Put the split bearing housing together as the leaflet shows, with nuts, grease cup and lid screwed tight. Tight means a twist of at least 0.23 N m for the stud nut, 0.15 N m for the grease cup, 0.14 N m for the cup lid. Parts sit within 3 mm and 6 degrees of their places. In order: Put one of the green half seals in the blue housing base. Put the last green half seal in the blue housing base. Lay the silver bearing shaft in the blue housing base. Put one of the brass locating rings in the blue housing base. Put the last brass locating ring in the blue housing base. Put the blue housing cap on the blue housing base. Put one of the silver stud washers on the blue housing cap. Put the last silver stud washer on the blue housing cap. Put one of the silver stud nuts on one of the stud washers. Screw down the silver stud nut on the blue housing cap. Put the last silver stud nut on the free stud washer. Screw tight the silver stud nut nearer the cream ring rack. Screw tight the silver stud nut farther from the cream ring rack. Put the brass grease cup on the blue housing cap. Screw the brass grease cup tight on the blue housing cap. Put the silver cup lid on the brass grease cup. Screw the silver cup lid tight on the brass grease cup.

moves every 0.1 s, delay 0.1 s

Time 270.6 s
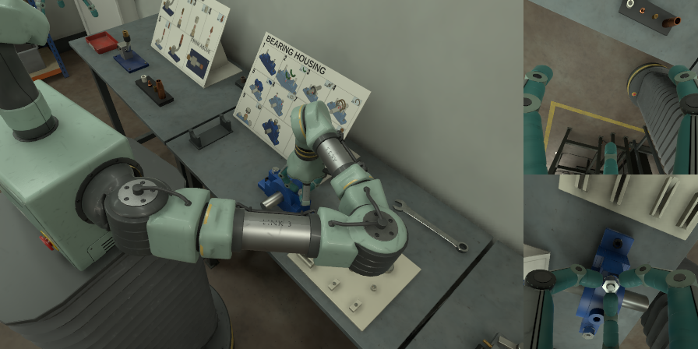C549 R529679389500600500414500449022t500481632i517510633m483510632e547624321 L356618512500600500600500505142t500582647i571459647m429459647e316588461

R499500499500465500500
R499500499500461500500
R500499500500460500500
R500499499500459501500
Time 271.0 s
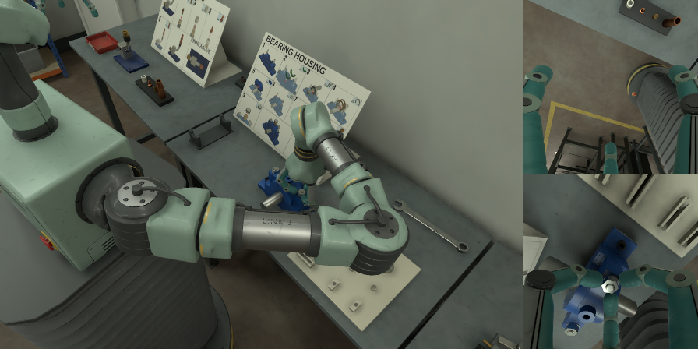C549 R529679389500600500438500422022t500481632i517510633m483510632e547622321 L356618512500600500600500505142t500582647i571459647m429459647e316588461

R500499500500459501500
R500499499500459500500
R499499499500460500500
R500498499501462500500
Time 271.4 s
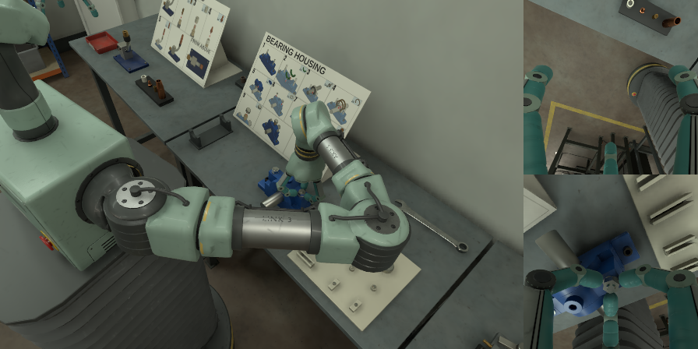C549 R529679390500600500478500402022t500481632i517510633m483510632e547620322 L356618512500600500600500505142t500582647i571459647m429459647e316588461

R500498499501473500500
R500499499500485500500
R500499499500494500500
hold
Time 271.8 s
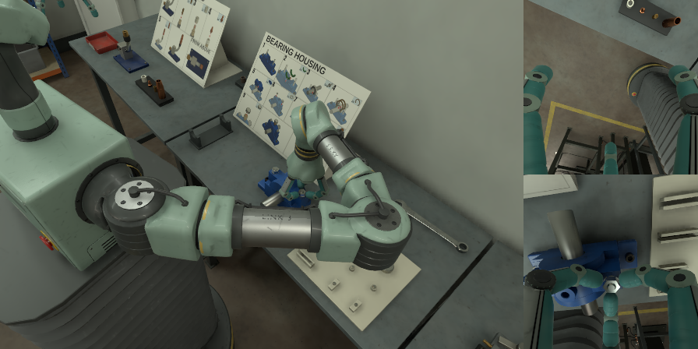C549 R529679390500600500506500400022t500481632i517510633m483510632e547619321 L356618512500600500600500505142t500582647i571459647m429459647e316588461

hold
hold
Rt500505500i496497500m504498500
hold
Ri496497500m504498500
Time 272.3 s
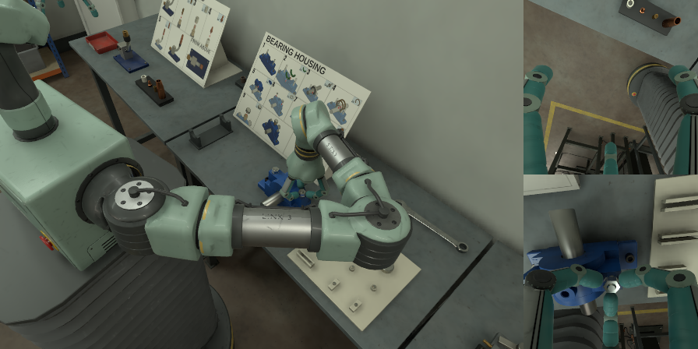C549 R529679390500600500508500400018t500483632i515509633m485509632e547619322 L356618512500600500600500505142t500582647i571459647m429459647e316588461

Rt500504501i499500500m504498500
Rt500501499i496498497m503498498
Rt500506495i489494492m509494492
Rt500508493i486492489m513493489
Ri487493490m512493491
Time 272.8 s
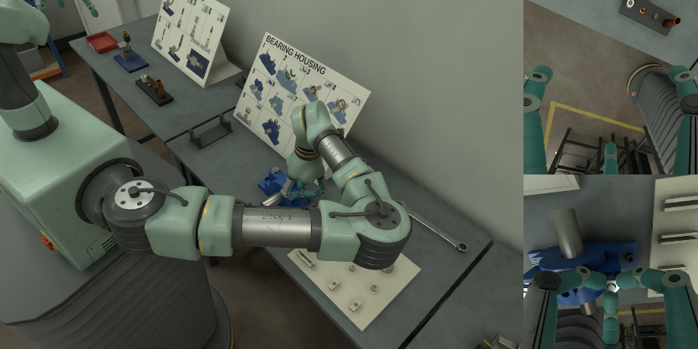C549 R529679390500600500508500400013t500486632i513507632m487507632e547619321 L356618512500600500600500505142t500582647i571459647m429459647e316588461

Rt500507495i488493491
Ri487493490
Rt500509494i485492489m514492490
Rt500511493i484491487m516492488
Rt500511492i483490486m516491487
hold
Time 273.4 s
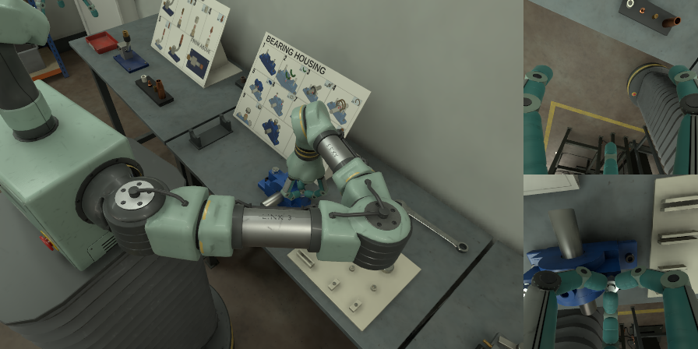C549 R529679390500600500508500400012t500487631i513507632m488507632e547619321 L356618512500600500600500505142t500582647i571459647m429459647e316588461

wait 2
R500498499500503500500
R500498499500508500500
R500498499500513500500
R500498499500516500500t500510493i485492488m514492489
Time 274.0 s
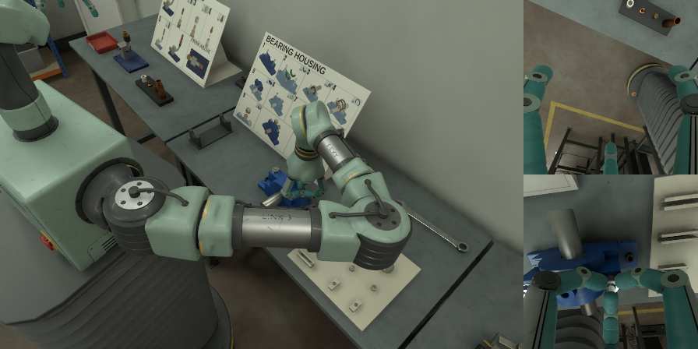C549 R529679390499600500503500400012t500487631i513507632m488507631e547619322 L356618512500600500600500505142t500582647i571459647m429459647e316588461

R500499498500517500500t500508494i487493490m512493491
R500499498500517500500t500509494i485492489m513492490
R499499498500517500500t500510492i483492487m515491488
R499499498500518500500t500511492i482491486m515490487
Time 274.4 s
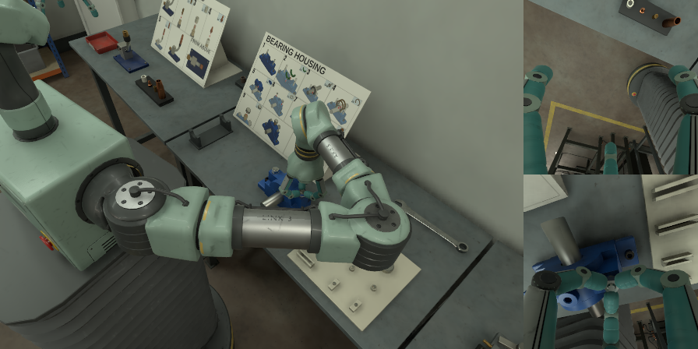C549 R529679390499600500485500401012t500487631i513506632m488507632e547620321 L356618512500600500600500505142t500582647i571459647m429459647e316588461

R499499498500518500500
R499499498500518500500
R499499498500517500500i482492486
R499499498500518500500
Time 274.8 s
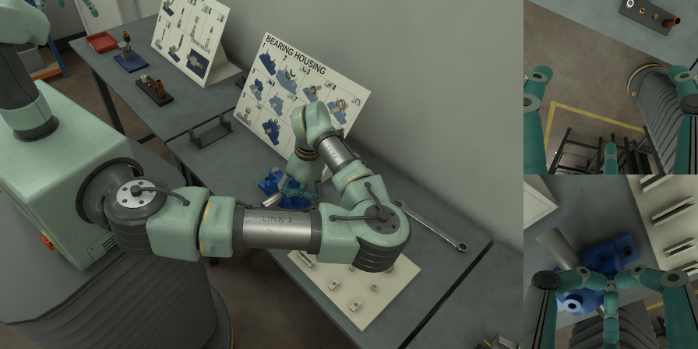C549 R529679390500600500467500406012t500486631i514506632m489507631e547621321 L356618512500600500600500505142t500582647i571459647m429459647e316588461

R499499498500516500500
R499499497500513500500
R499499497500509500500t500513491i480491485m516489486
R500499498500507500500
